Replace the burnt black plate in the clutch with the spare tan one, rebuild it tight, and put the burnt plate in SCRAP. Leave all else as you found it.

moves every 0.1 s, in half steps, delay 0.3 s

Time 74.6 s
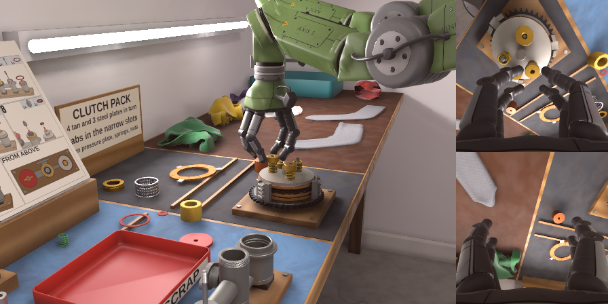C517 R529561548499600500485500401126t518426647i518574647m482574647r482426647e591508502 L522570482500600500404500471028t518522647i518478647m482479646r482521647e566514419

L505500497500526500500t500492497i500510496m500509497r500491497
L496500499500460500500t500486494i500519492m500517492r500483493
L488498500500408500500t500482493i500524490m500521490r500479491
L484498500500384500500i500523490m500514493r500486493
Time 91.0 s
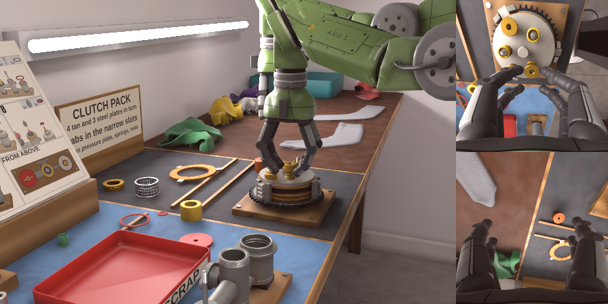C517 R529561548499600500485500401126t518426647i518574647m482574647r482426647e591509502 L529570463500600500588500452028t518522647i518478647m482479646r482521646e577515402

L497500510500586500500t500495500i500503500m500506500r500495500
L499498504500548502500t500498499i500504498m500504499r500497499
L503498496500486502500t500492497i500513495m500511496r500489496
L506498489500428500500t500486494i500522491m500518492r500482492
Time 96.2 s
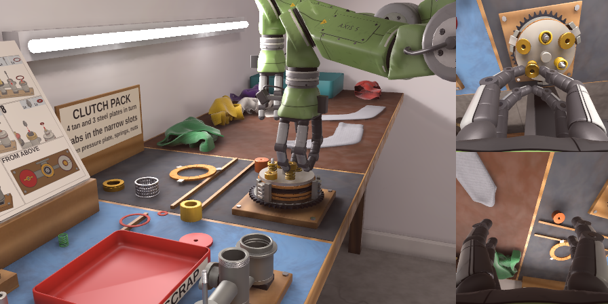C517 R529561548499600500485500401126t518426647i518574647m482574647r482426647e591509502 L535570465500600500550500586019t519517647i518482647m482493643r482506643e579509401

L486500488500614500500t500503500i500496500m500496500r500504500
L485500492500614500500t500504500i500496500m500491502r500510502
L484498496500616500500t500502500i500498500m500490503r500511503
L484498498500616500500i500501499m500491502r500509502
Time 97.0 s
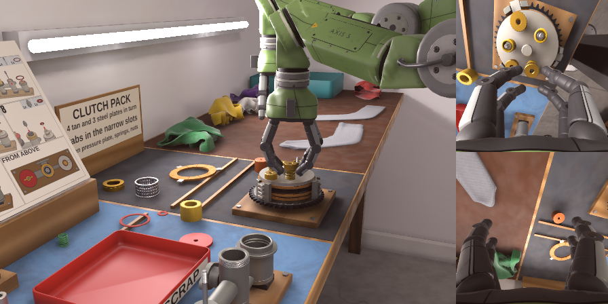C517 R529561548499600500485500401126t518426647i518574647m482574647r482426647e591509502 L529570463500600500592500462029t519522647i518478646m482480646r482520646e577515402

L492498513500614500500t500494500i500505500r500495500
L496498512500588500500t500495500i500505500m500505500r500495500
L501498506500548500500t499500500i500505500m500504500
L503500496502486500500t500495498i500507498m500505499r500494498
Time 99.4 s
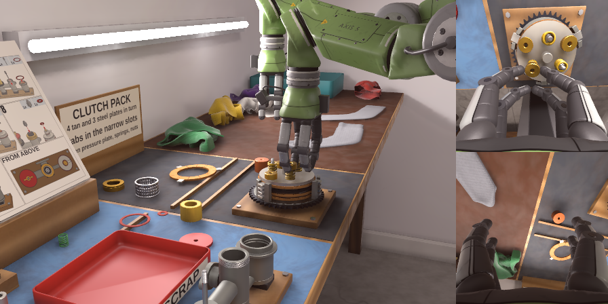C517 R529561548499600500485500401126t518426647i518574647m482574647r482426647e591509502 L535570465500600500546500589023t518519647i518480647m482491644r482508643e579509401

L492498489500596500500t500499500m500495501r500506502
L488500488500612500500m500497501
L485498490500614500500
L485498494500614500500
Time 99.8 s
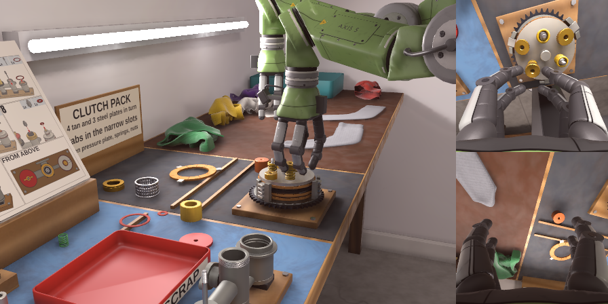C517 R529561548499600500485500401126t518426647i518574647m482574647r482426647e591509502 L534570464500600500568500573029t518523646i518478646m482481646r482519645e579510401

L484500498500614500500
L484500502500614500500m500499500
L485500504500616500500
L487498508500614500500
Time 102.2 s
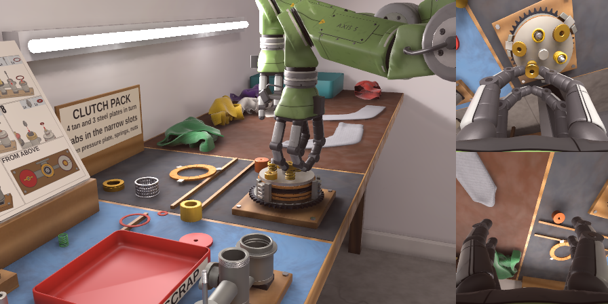C517 R529561548499600500485500401126t518426647i518574647m482574647r482426647e591509502 L535570464500600500563500577017t518516646i518483646m482494642r482505642e579509401

L492500487502594500500t500501500i500498500m500498500r500502500
L488500486502612500500t500502500i500498500m500498500r500502500
L485498490500614500500t500503499i500497500m500496500r500503500
L485498494500614500500i500498500m500497500r500503500
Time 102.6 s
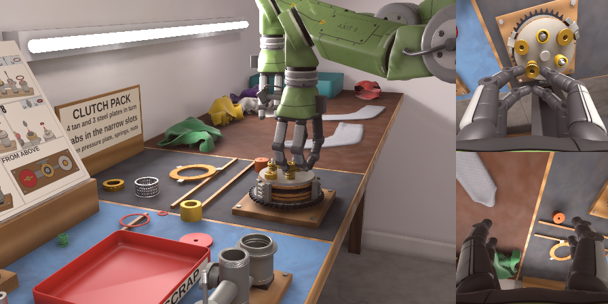C517 R529561548499600500485500401126t518426647i518574647m482574647r482426647e591509502 L534570464500600500568500573022t518519647i518480647m482492642r482507643e578510401

L484500498500614500500t500501500i500499500m500493502r500508502
L486500502500614500500m500492503r500510503
L485498504500616502500m500492503r500509503
L487498508502614500500m500494502r500506502
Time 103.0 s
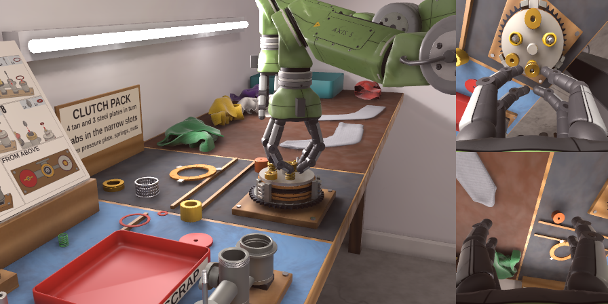C517 R529561547499600500485500401126t518426647i518574647m482574647r482426647e591509502 L531570462500600500600500500028t518522646i518478647m482489642r482510643e578513401

L488498510500614500500t500496500i500505500m500501501r500498501
L492498513500614500500t500495500m500503501r500497501
L496500512500600500500t500495500i500505500r500496501
L499500508500564500500t500499500i500501500m500501500r500499500
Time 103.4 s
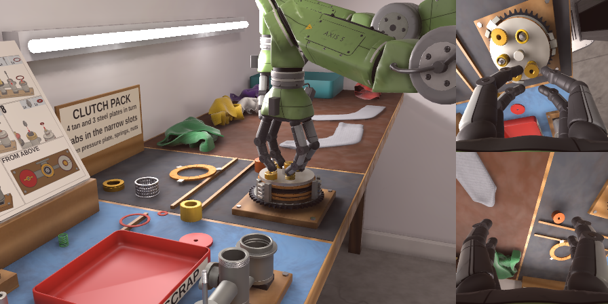C517 R529561548499600500485500401126t518426647i518574647m482574647r482426647e591509502 L528570464500600500568500427027t518521647i518478647m482480646r482520646e576517403

L500498502500530500500t500495498i500509497m500507497r500493497
L500498498500510500500t500489495i500517493m500515494r500485493
L500498498t500484493i500524489m500520491r500480491
hold
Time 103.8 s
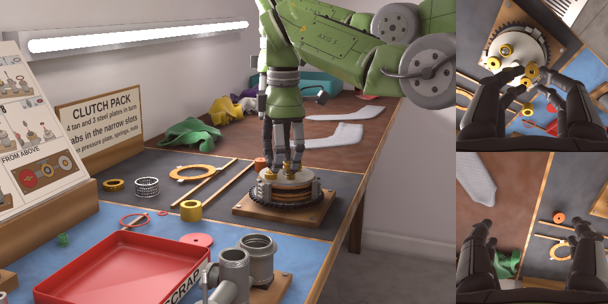C517 R529561548499600500485500401126t518426647i518574647m482574647r482426647e591509502 L527570466500600500516500401021t518518647i518481647m482483646r482516647e574519406

Lt500484494i500524490m500511495
Le495550505
Le495550505
Le495550505
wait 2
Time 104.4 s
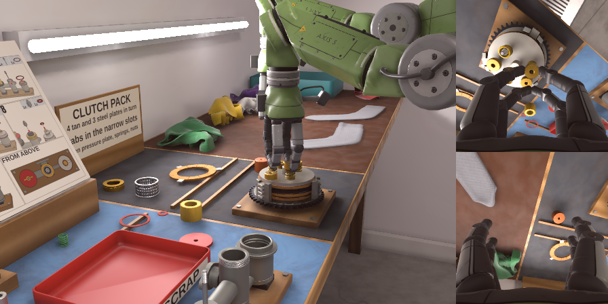C517 R529561548499600500485500401126t518426647i518574647m482574647r482426647e591509502 L527570466500600500513500401018t518516646i518482646m482494642r482505642e574519406

L503498492502454500500
L506498485502408500500
L510498483500388500500
L512498484500386500500
L516498488500386500500
L518498490500386500500
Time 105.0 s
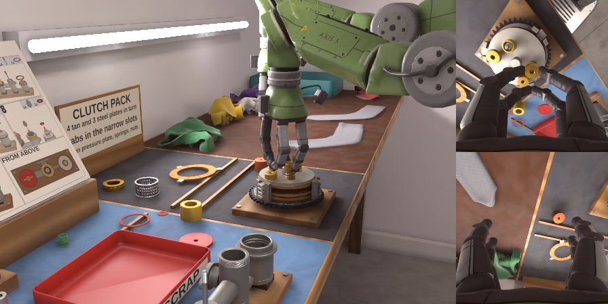C517 R529561548499600500485500401126t518426647i518574647m482574647r482426647e591509502 L527570465500600500543500410017t518516646i518483646m482494642r482505642e575517405

L517498492500386500500
L519498497500384500500
L518498501500386500500
L518498503500386500500t500485493i500522490m500509496r500491496
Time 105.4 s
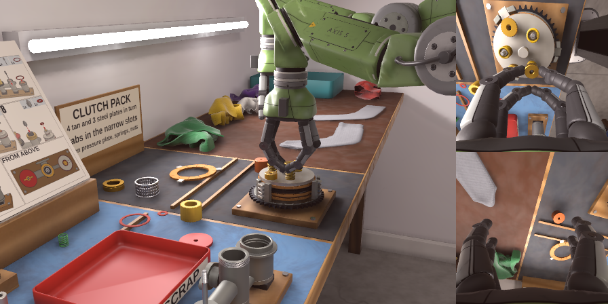C517 R529561548499600500485500401126t518426647i518574647m482574647r482426647e591509502 L530570463500600500595500470017t518516646i518482647m482494642r482505642e577513402

L515498506500386500500
L513498508500392500500t500489495i500517493m500507497r500493497
L509498505500424500500t500496499i500506498m500503499r500498499
Lt500501500i500499500m500499500r500501500
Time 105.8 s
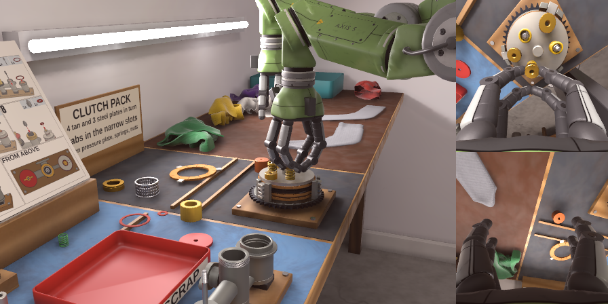C517 R529561548499600500485500401126t518426647i518574647m482574647r482426647e591509502 L533570463500600500587500550017t518516646i518483647m482494642r482505642e578509400

L499498492500532500500i500499500r500501500
L494500487500584500500t500501500i500498500m500498500r500501500
L490500486502610500500t500501500i500498500m500498500r500502500
L488500488502614500500t500503500i500496500m500493501r500507501
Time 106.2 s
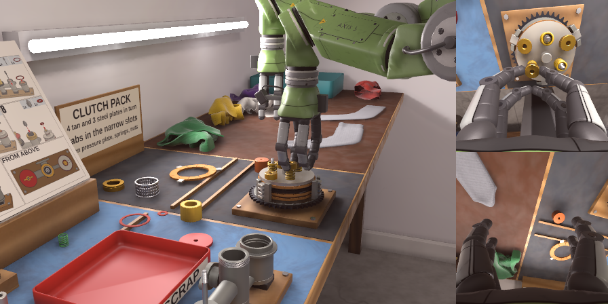C517 R529561548499600500485500401126t518426647i518574647m482574647r482426647e591509502 L535570465500600500549500587020t518518647i518482647m482493643r482507642e578509401

L485498494500614500500t500504499m500491502r500510502
L482498497500614502500t500502500i500499500m500490503r500510503
L484500502500616500500m500493503r500508503
L486500502500616500500m500495502r500505502
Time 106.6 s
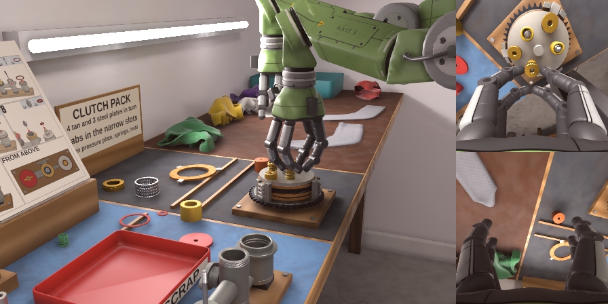C517 R529561548499600500485500401126t518426647i518574647m482574647r482426647e591509502 L533570462500600500593500536025t518520647i518479647m482490643r482509643e579512400

L487498506500614500500r500503501
L488498510500614500500t500497500i500503500m500502501r500498501
L490498513500614500500t500494500i500506500m500505500r500496500
L494500513500608500500r500495500
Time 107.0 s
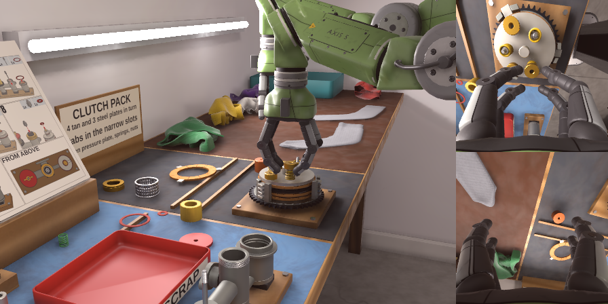C517 R529561548499600500485500401126t518426647i518574647m482574647r482426647e591509502 L529570463500600500590500456029t518522647i518478647m482480646r482520646e577515402

L499500508500576500500t500495500i500505500m500504500r500495500
Lt500495497i500509496m500508497r500492497
L503498492502468500500t500488494i500517492m500516493r500485493
L506498487502416500500t500486493i500522490m500519491r500483491
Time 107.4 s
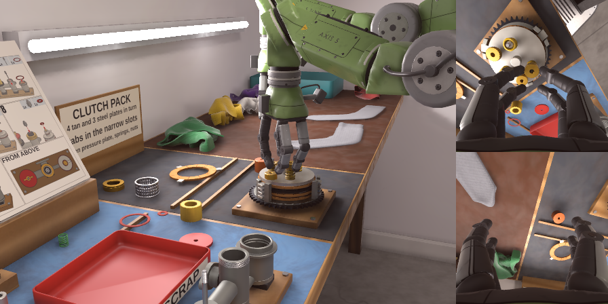C517 R529561548499600500485500401126t518426647i518574647m482574647r482426647e591509502 L527570465500600500530500405021t518518647i518481647m482483647r482517647e574518406

L508498483500390500500t500485494i500522490r500487494
L512496484500386500500t500484494i500523490m500512495r500489495
L516496486500386500500
L518498490500386500500i500524490
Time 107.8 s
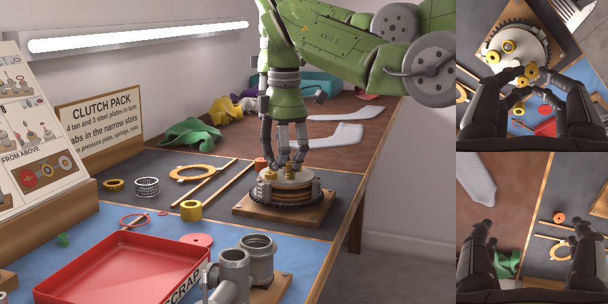C517 R529561548499600500485500401126t518426647i518574647m482574647r482426647e591509502 L527570465500600500543500410018t518516646i518483646m482494642r482506642e575518405

L517498492500384500500
L519496497500384500500
L518498501500386500500t500486494i500522491m500510495r500490496
L518498503500386500500
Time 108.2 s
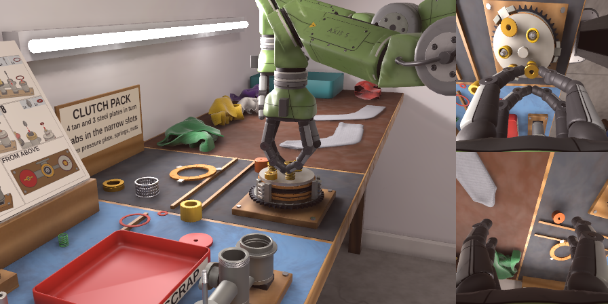C517 R529561548499600500485500401126t518426647i518574647m482574647r482426647e591509502 L530570463500600500595500470017t518516646i518482646m482495643r482506642e577513402

L515498506500386500500t500487495i500520492m500508496r500491497
L513498508500392500500t500490496i500515494m500506497r500494497
L509498505500424500500t500497499i500505499m500502499r500498499
L506498501500460500500t500501500i500499500m500499500r500501500
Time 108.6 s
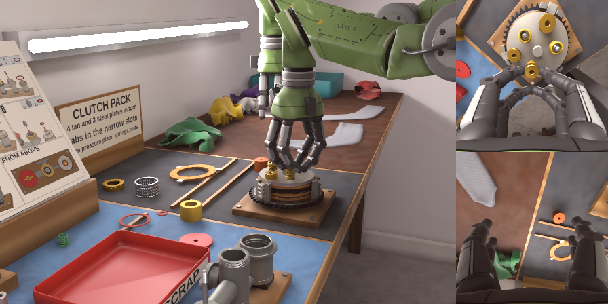C517 R529561548499600500485500401126t518426647i518574647m482574647r482426647e591509502 L533570463500600500587500550017t518516646i518483647m482495643r482507643e579509400

Li500499500r500501500e500546500
Lt500501500i500498500m500499500r500502500e500548500
Lt500501500i500498500m500498500r500502500e500546500
Lt500504500i500495500m500493501r500507501e500546500
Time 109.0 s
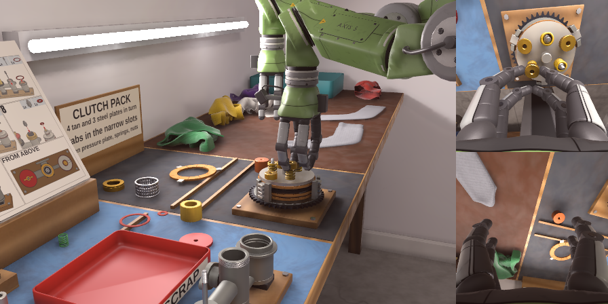C517 R529561548499600500485500401126t518426647i518574647m482574647r482426647e591509502 L535570465500600500547500588020t518518647i518482647m482494643r482507643e578509401

Lt500504499i500497500m500489502r500509502
Li500499500m500489503r500509503
L500498498502506500500t501500500m500492502r500507502
L497498493502544500500t500499500m500495501r500505501
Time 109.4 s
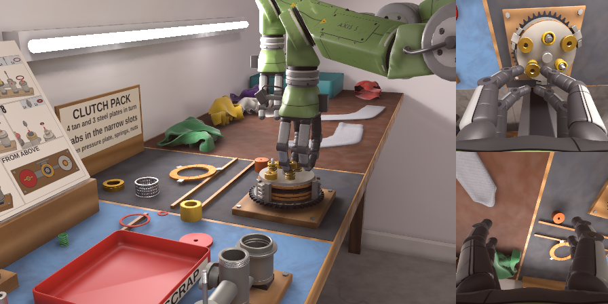C517 R529561548499600500485500401126t518426647i518574647m482574647r482426647e591509502 L535570465500600500546500589027t518521647i518478647m482489644r482512644e578509401

L494500487500586500500
L490500486500610502500
L487500490500616502500m500499500
L485498494500616500500
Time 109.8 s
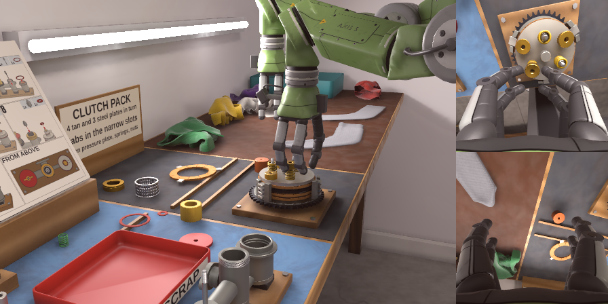C517 R529561548499600500485500401126t518426647i518574647m482574647r482426647e591509502 L534570464500600500563500577028t518522646i518478647m482480646r482521646e579510401

L484498496500614500500
L484498500500614500500
L485500504500614500500
L485500508500614500500
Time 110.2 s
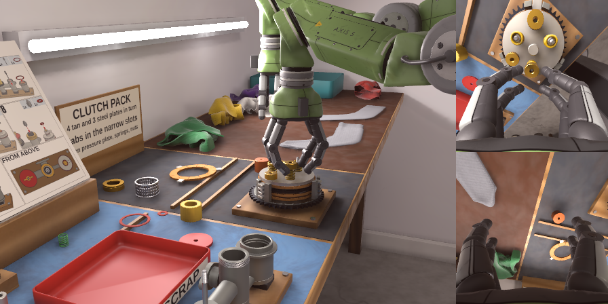C517 R529561548499600500485500401126t518426647i518574647m482574647r482426647e591509502 L531570462500600500600500496028t518522646i518478647m482478646r482522646e578514401

L488498510500614500500t500498500i500504499m500502500r500498500
L490498513500616500500t500496500i500506499m500504500r500496500
L494498513500608500500t500496501i500505500
L497498508500576500500t500496500i500501500m500504500r500496500
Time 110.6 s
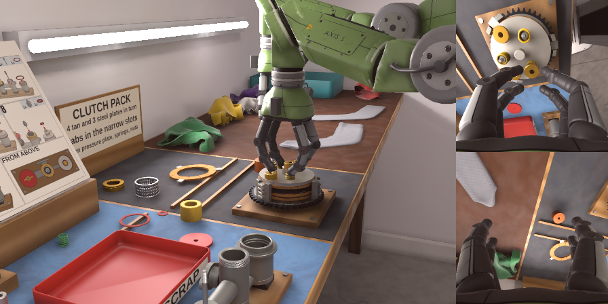C517 R529561548499600500485500401126t518426647i518574647m482574647r482426647e591509502 L528570464500600500573500431028t518522646i518478647m482478646r482522646e576516403

Lt500498500i500499500m500504500r500496500e495550509
L505500493500468500500t500496498i500505498m500503499r500497499
L508500485500416500500t500491497i500516495m500511496r500489496
L510500483500390500500t500485494i500523491m500518492r500482492
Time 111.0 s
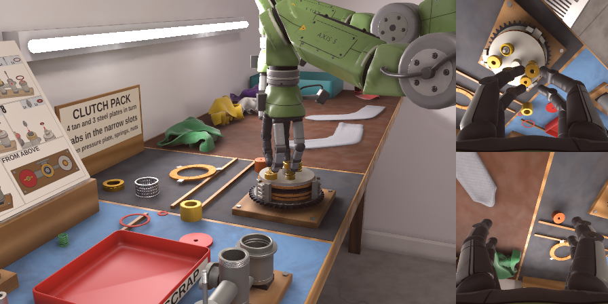C517 R529561548499600500485500401126t518426647i518574647m482574647r482426647e591509502 L527570466500600500517500401021t518518647i518481647m482483646r482517646e574519406

L512498484500386500500t500484493i500524490m500517492r500483492
L514498486500386502500t500483493i500525490m500512495r500488495
L518498490500386502500
L517498492500384500500
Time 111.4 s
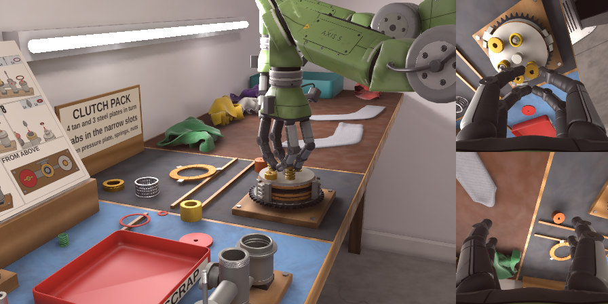C517 R529561548499600500485500401126t518426647i518574647m482574647r482426647e591509502 L528570464501600500568500427018t518516646i518483646m482494642r482506642e575516404

L519498497502384500500i500525489
L518498499500386500500
L518500503500386500500t500485494i500523491m500509496r500491496
L517500507500384500500i500521491m500508496r500492496
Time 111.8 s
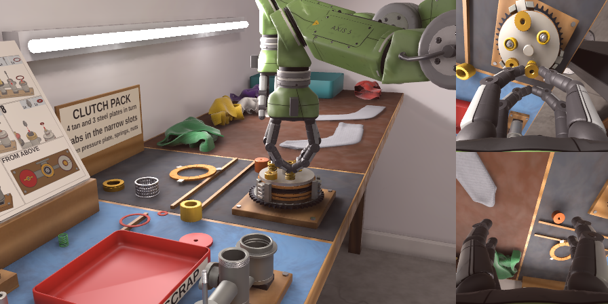C517 R529561548499600500485500401126t518426647i518574647m482574647r482426647e591509502 L531570462500600500600500501017t518516646i518483647m482494643r482506642e578512401

L515498508500392500500t500489496i500516494m500506497r500494497
L509500505500424500500t500496499i500506498m500502499r500498499
L506500501500468500500t500501500i500499500m500499500r500501500
L499500492500532500500m500499500r500501500
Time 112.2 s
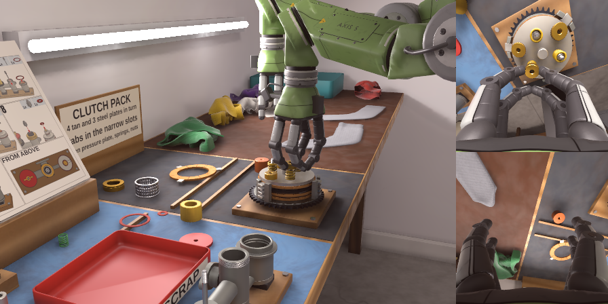C517 R529561548499600500485500401126t518426647i518574647m482574647r482426647e591509502 L534570464500600500568500574017t518516647i518483647m482494643r482506643e579509400

L494500487500584500500t500501500i500498500m500498500r500502500
L488498486500610500500t500502500i500498500m500498500r500502500
L485498490500614500500t500504500i500496500m500493501r500507501
L485500494500616500500t500504499m500490502r500510502
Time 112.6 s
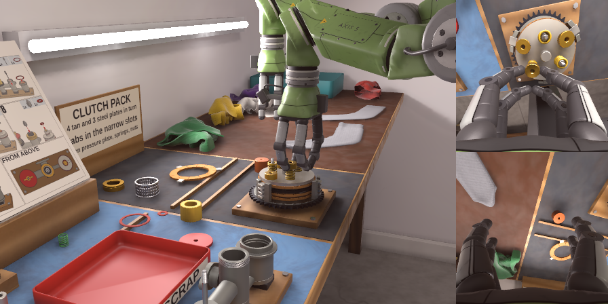C517 R529561548499600500485500401126t518426647i518574647m482574647r482426647e591509502 L535570464500600500564500577022t518519647i518481647m482493643r482507643e579510401

L484500498500616500500t500502500i500499500m500490503r500510503
L484498500500614500500t500500499m500492502r500507502
L485498504500614500500t500499500r500505502
L487498506500614500500m500497501r500503501
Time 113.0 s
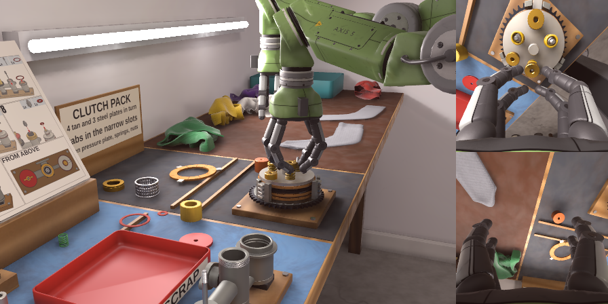C517 R529561547499600500485500401126t518426647i518574647m482574647r482426647e591509502 L531570462500600500600500506029t518523647i518478647m482485644r482515644e578513401

L489498508500614500500t500498501i500504500m500501501r500499501
L490498513500614500500t500495500i500506499m500504500r500495500
L494500513500608500500t500494500i500506500m500505500
L499500510500576500500t500494500i500500499m500505500r500495500
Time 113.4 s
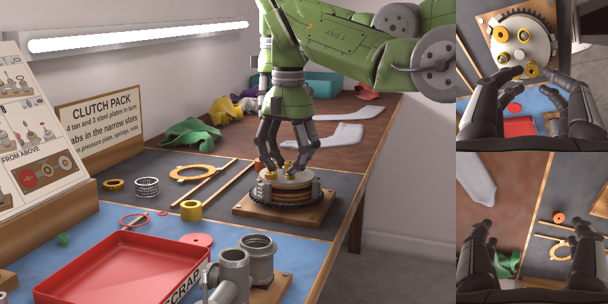C517 R529561548499600500485500401126t518426647i518574647m482574647r482426647e591509502 L528570463500600500573500431028t518522647i518478647m482479646r482521647e576516403

L501500504500540500500t500496499i500506498m500504499r500495499
L502500498500514500500t500491496i500515494m500512495r500488495
L500498498t500485493i500523490m500519491r500481491
Li500524490r500484492
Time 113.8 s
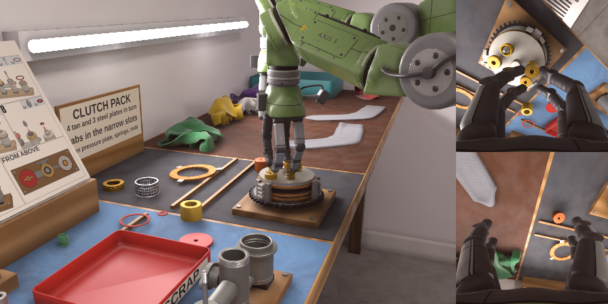C517 R529561548499600500485500401126t518426647i518574647m482574647r482426647e591509502 L527570466500600500517500401021t518518648i518481647m482484647r482516647e574519406

Lt500484493i500526489m500512494r500488494
Lm500512495
hold
hold
Li500524490m500511495r500489495
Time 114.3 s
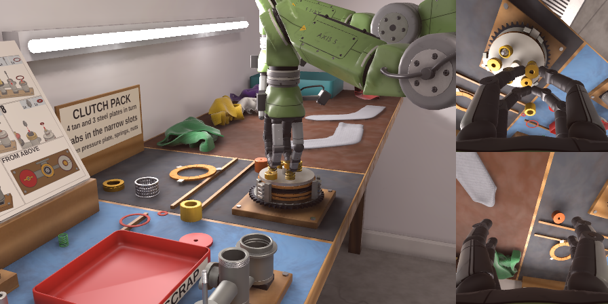C517 R529561548499600500485500401126t518426647i518574647m482574647r482426647e591509502 L527570466500600500513500401017t518516646i518483646m482494642r482505642e574519406

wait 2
L503496490500454500500t500485494i500522491m500509496r500490496
L506496485500410500500t500486494r500491496
L508496483500388500500m500508496
L512496484500386500500t500487495i500520492m500507497r500492497e510486485
L514496486500386500500r500493497e510496487
L516498490500386500500t500488495i500519492m500506497e510502487
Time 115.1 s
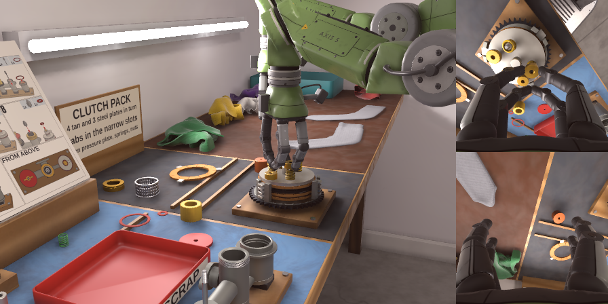C517 R529561548499600500485500401126t518426647i518574647m482574647r482426647e591509502 L527570465500600500543500410018t518516646i518483647m482494643r482505643e575517405

L517498492502384500500i500518493m500505497r500494497e510500489
L519496495502384500500t500489496i500516494m500504498r500496498e509502491
L518496499500386500500e505500495
L518496503500386500500e502502498
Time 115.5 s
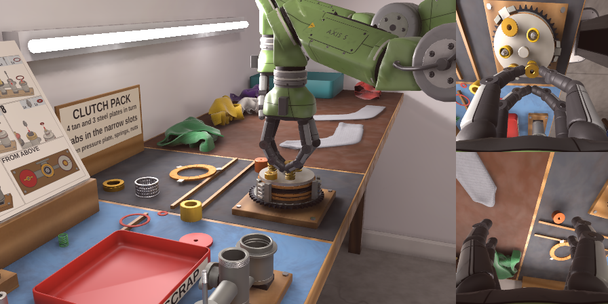C517 R529561548499600500485500401126t518426647i518574647m482574647r482426647e591509502 L530570463500600500595500470018t518517647i518483647m482494643r482506643e577516402

L517496507500386500500e502494500
L515498508500392500500t500491497i500511496m500503499r500497499e499498504
L511498506500424500500t500497499i500504499m500501500r500499500e499500504
L506498501t500501500i500499500m500499500r500501500
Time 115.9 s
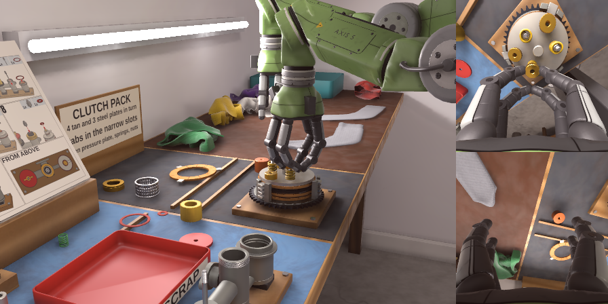C517 R529561548499600500485500401126t518426647i518574647m482574647r482426647e591509502 L533569463500600500587500550018t518517647i518483647m482493643r482506643e578516401

L499498494502532500500t500501500i500499500m500499500r500501500
L493500489502584500500t500501500i500498500m500498500r500502500
L490500486500610500500t500502500i500498500m500498500r500503500
L486500488500614500500t500505500i500495500m500493501r500508501
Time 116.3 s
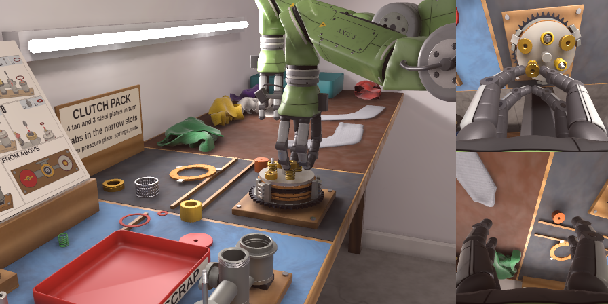C517 R529561548499600500485500401126t518426647i518574647m482574647r482426647e591509502 L535569465500600499549501587020t518519647i518482647m482492643r482507644e578516401

L485498494500616500500t500504499i500496499m500491502r500510502
L484500498500616500500t500501499i500499499m500491502r500510502
L484500500500614500500m500493502r500507502
L486500502500614500500i500501500m500495501r500505501
